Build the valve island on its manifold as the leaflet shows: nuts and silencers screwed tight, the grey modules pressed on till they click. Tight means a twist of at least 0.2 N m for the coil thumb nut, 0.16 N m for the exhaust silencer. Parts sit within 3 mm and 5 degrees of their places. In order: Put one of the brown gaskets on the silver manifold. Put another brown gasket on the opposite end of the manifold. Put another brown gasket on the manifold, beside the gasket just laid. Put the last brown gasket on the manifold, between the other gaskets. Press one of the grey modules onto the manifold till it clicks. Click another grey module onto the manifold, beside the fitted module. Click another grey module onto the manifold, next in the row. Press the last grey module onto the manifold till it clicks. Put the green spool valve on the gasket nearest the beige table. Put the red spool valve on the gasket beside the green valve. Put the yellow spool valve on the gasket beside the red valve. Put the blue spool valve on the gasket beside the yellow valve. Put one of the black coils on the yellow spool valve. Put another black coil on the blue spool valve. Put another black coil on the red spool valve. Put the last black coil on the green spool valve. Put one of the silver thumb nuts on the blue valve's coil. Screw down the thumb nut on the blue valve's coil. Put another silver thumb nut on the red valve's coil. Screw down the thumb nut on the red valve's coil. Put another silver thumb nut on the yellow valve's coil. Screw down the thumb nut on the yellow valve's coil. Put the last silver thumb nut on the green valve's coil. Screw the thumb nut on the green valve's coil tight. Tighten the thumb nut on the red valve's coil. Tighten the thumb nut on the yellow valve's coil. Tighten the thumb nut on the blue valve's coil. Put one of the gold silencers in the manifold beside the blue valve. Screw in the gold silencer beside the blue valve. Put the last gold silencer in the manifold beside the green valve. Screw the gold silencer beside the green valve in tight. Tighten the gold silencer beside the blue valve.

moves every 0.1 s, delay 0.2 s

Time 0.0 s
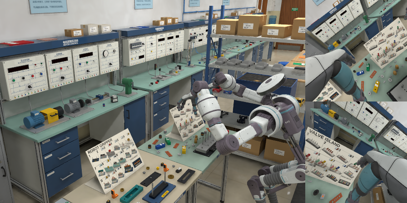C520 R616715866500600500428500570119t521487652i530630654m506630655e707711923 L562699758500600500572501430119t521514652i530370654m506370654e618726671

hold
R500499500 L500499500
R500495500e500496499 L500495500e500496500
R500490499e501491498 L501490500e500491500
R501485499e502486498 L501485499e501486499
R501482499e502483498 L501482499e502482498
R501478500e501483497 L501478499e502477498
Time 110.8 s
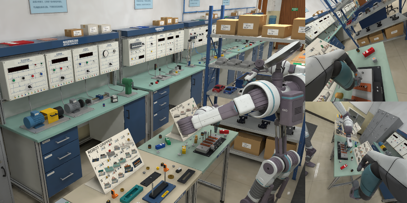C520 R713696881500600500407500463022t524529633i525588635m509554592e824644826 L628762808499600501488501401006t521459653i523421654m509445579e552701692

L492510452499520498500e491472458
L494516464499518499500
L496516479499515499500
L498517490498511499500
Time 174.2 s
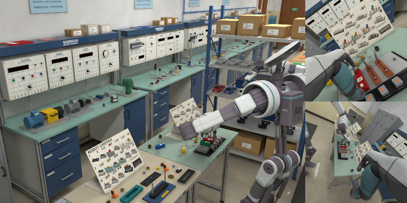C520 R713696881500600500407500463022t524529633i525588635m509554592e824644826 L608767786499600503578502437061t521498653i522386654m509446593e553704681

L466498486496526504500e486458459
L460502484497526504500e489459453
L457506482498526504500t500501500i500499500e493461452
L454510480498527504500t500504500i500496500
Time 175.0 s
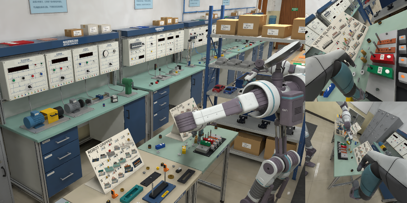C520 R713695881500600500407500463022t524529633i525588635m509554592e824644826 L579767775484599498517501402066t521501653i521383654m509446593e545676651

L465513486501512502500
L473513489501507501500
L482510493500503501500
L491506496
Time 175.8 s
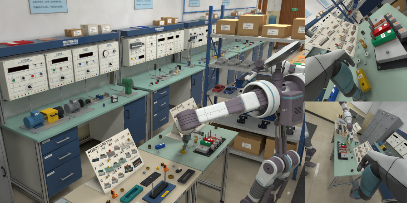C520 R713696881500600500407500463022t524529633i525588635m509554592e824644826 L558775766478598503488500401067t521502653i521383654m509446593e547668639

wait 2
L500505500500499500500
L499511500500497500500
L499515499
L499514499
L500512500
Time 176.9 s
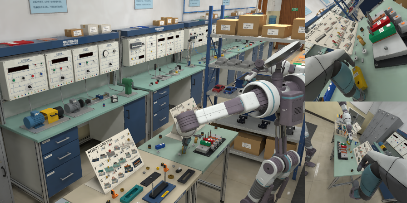C520 R713696881500600500407500463022t524529633i525588635m509554592e824644826 L557782766479598502490500400067t521502653i521383654m509446593e547671642

Lt500498500i500503500
Lt500494500i500506500
Li500506500
Lt500495500i500506500
Lt500495500i500506500
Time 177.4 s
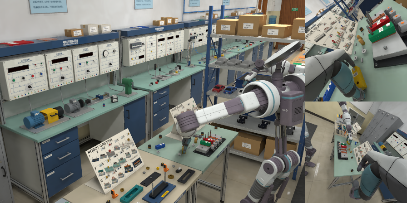C520 R713696881500600500407500463022t524529633i525588635m509554592e824644826 L557782766478598502490500400061t521498653i521387654m509446593e547672642

Lt500495500i500506500
Lt500495500i500501500
Lt500492500i500509500m500500499
Lt500483500i501518500m500500496
Lt501476499i502526498
Lm500500496
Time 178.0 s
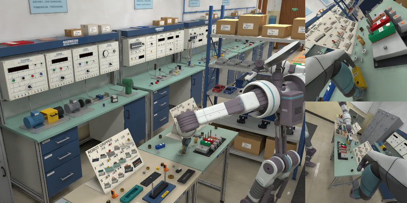C520 R713696881500600500407500463022t524529633i525588635m509554592e824644826 L557782766478598502490500400053t521493653i521393654m509446591e547672642

Lt501474498i503526498m500500496
Lm500500496
Lm500500496
hold
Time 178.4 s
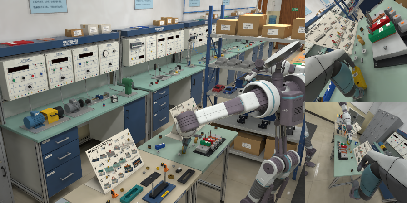C520 R713696881500600500407500463022t524529633i525588635m509554592e824644826 L557782766478598502490500400052t521492653i521394654m509446586e547672642

L500498500500501500500m500500496
L502489502500504500500
L505479504500508500500m500500497
L510475507500516500500m500499498e497484502
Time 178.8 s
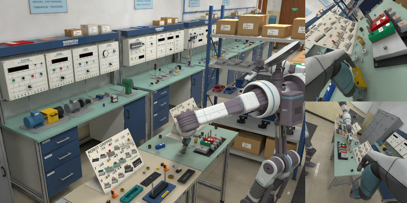C520 R713696881500600500407500463022t524529633i525588635m509554592e824644826 L558781766478598503488500401052t521492653i521394654m509446581e547671641

L514478510500522500500
L514481513500525500500
L514486512499525499500
L514487513499525499500
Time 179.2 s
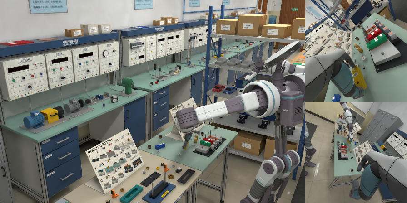C520 R713695881500600500407500463022t524529633i525588635m509554592e824644826 L562772769479597508465500406052t521492653i522394654m509445579e546666642

L515486513500526499500
L517485512500528500500
L518484513499529499500
L519484513499529499500
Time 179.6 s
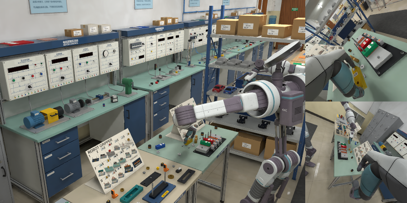C520 R713696881500600500407500463022t524529633i525588635m509554592e824644826 L568767775483597515433500425052t521492653i522394654m509445579e544664648

L519483513499529499500e495503527
L520483512499528499500e495502529
L521482512499528499500e496502532
L522482511499529500500e497503533
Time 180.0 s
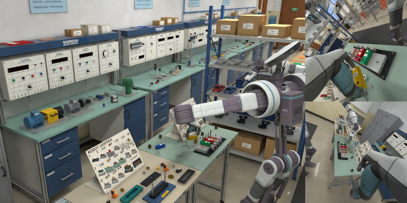C520 R713696881500600500407500463022t524529633i525588635m509554592e824644826 L577760780490597520409500459052t521492653i522394654m509445579e542666656

L523482510499529500500e498502535
L524483510499529500500e498502537
L524481510499529500500e499501539
L525482510499529500500e500500541
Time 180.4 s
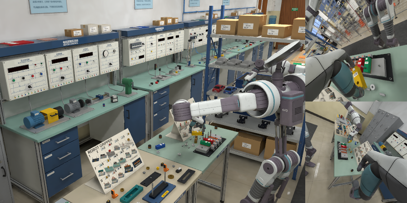C520 R713696881500600500407500463022t524529633i525588635m509554592e824644826 L586752784499597523400500499052t521492653i522394654m509445579e541666669

L527482511499529500500e502500544
L533489514499527500500e504502549
L539499517499524500500e508506553
L540511518499517500500e510510549
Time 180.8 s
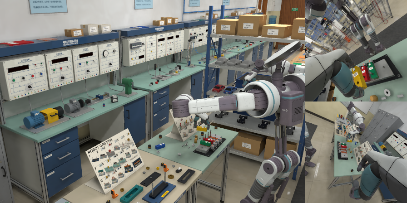C520 R713695881500600500407500463022t524529633i525588635m509554592e824644826 L599744789509597521410500543052t521492653i522394654m509445579e541667690

L535518518499508501500
L527521513
L519516509500500500500
L511509505
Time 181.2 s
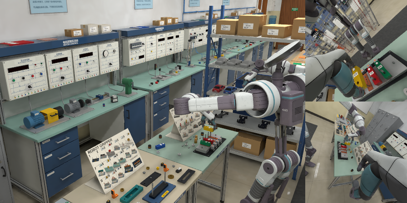C520 R714696882500600500407500463022t524529633i525588635m509554592e824644826 L613750795512598518418500557052t521492653i522394654m509445579e544670704

hold
hold
hold
hold
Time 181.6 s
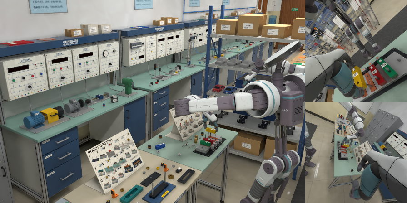C520 R713696881500600500407500463022t524529633i525588635m509554592e824644826 L617753797512598518418500557052t521492653i522394654m509445579e546674709

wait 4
L500500500
L500501500501499500500
L501502499501499499500
L501503499501499499500t502474498m500500499
L500503499
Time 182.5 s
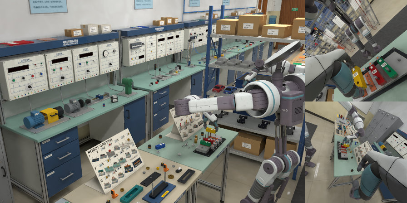C520 R713696881500600500407500463022t524529633i525588635m509554592e824644826 L617754797512598518417499556052t521492653i522394654m509445579e546674708

L500503500
L500502500
L500502500
L500502500
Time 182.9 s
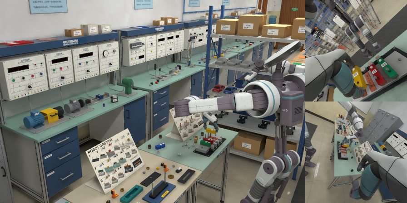C520 R713696881500600500407500463022t524529633i525588635m509554592e824644826 L617755797513597519417500556052t522492653i522394654m509445578e546675707

L500502500
L500502500
L500503500
L500505500
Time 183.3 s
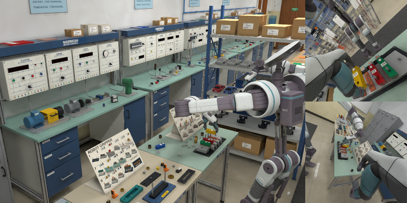C520 R713696881500600500407500463022t524529633i525588635m509554592e824644826 L617756797513597519417500556052t522492653i522394654m509445578e546675708

L500506500
L500505500e500499502
L500505499
L500505500
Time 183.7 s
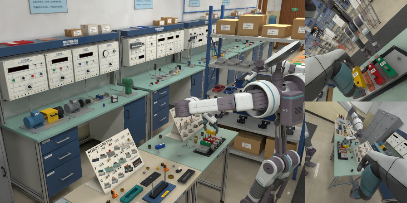C520 R713696881500600500407500463022t524529633i525588635m509554592e824644826 L617758797513597519417500556052t522492653i522394654m509445578e547676708

L500506499
L500506500
L500506500
L500506500
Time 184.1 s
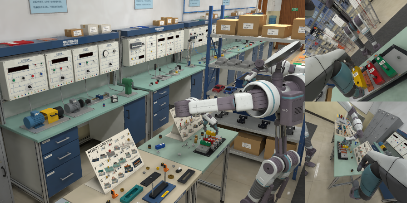C520 R713696881500600500407500463022t524529633i525588635m509554592e824644826 L617760797513597519417500556052t522492653i522394654m509445578e547677708

L500505499
L500505499
L500506500
L500506500
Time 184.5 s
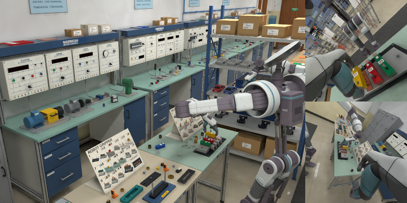C520 R713696881500600500407500463022t524529633i525588635m509554592e824644826 L617763797513597519417500556052t521492653i522394654m509445578e547678708

L500505500
L500505499
L500505499
L500505500
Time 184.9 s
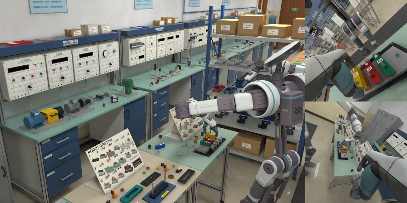C520 R713696881500600500407500463022t524529633i525588635m509554592e824644826 L617766797513597519417500556052t521492653i522394654m509445578e548680709

L500506500
L500506500
L500505500
L500503500
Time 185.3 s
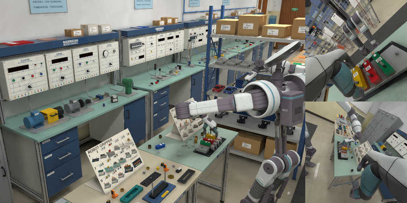C520 R713696881500600500407500463022t524529633i525588635m509554592e824644826 L617768797513597519417500556052t521492653i522394654m509445578e548681709

L500503499
L500503499e500498502
L500503500
L500503500
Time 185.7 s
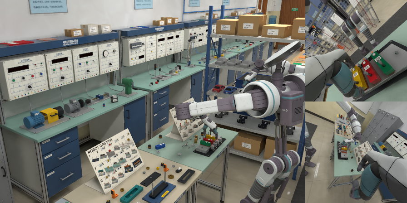C520 R713696881500600500407500463022t524529633i525588635m509554592e824644826 L617770797513597519417500556052t521492653i522394655m509445578e548681709

L500503499
L500502500
L500502500
hold
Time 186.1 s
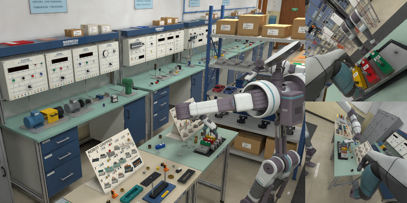C520 R713696881500600500407500463022t524529633i525588635m509554592e824644826 L617771797513597519417500556052t521492653i522394655m509445578e548681709

L499501500
L500501500
L500502499
hold
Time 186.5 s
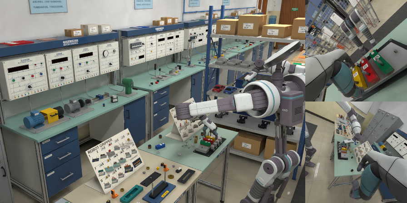C520 R713696881500600500407500463022t524529633i525588635m509554592e824644826 L617772797513597519417500556052t521492653i522394655m509445578e549682710

L500499500
hold
L500500500
hold
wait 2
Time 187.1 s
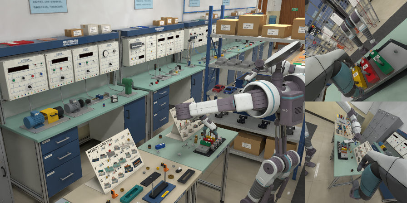C520 R713696881500600500407500463022t524529633i525588635m509554592e824644826 L617772797513597519417500556052t521492653i521394655m509445578e548682710

L500499500
Lt502481499i502519499
Lt500493500i500507500
Lt500501500i500499500
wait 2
Lt500501500i500499500
Lt500503500i500497500
Lt500505500i500494500m500501504
Lt500503500i500496500m500500507
Lt500501500m500500507
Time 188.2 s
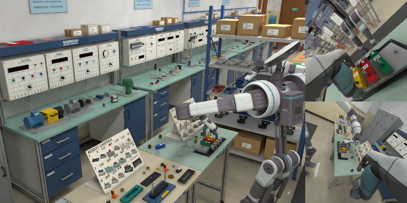C520 R713696881500600500407500463022t524529633i525588635m509554592e824644826 L617772797513597519417500556057t521495653i521391654m509445578e548682709

Lt500499500m500500508
L500498500m500500507
L500495500m500500506
L500492500m500500503
